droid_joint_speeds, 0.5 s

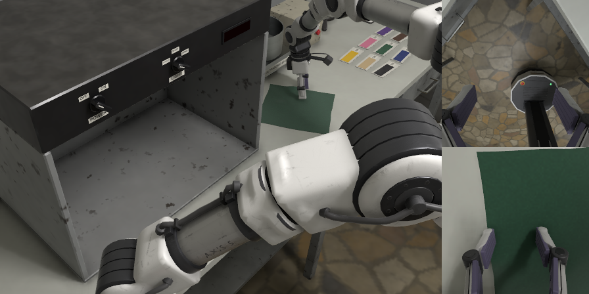R joints 84 68 47 -5 -48 -46, 231 -802 873, -20 7 -98, 33 94 0, 55. L joints 120 0 68 0 -52 0, 680 247 1120, 0 0 -100, 0 -100 0, 96. Torso joints 838. Camera 595 554 1800, -4 -75 -66, -100 5 1

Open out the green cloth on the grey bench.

[0.14, 0.03, 0.13, -0.19, 0.07, 0.11, 0.43, 0.00, 0.00, 0.00, 0.00, 0.00, 0.00, 0.00, 0.000]
